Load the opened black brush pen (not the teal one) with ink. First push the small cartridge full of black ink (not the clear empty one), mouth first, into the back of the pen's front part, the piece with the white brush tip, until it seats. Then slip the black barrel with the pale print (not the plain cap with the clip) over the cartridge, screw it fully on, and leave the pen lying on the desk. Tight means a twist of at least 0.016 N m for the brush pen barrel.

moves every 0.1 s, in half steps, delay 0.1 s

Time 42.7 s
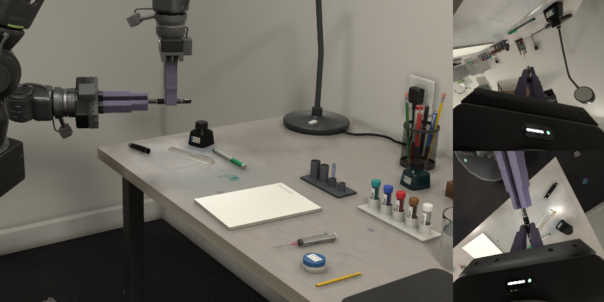C520 R469617651500600500486500599012e426513588 L456616650599500514489437577011e315597676

L498498500605500515500
L498498500605500513500
L498498500605500513500
L498498500605500513500
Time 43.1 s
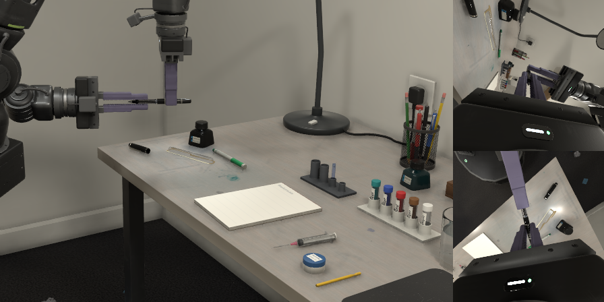C520 R469617651500600500486500599012e426513588 L456616650599500514499400506011e323575675

L498498500605498513500
L498498500603498512500
L498498500605500515500
L498498500605500515500
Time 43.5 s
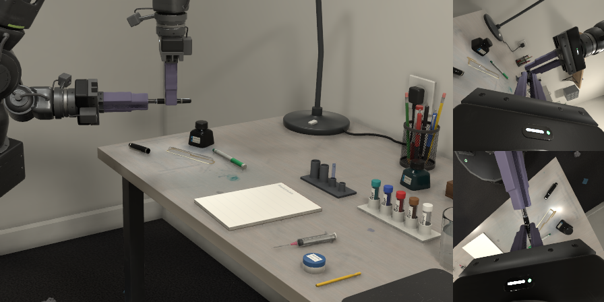C520 R469617651500600500486500599012e426513588 L456616650599500514510428431011e332559666

L496498499605500513500
L496498499605500513500
L498498500605498513500
L498498498605498513500
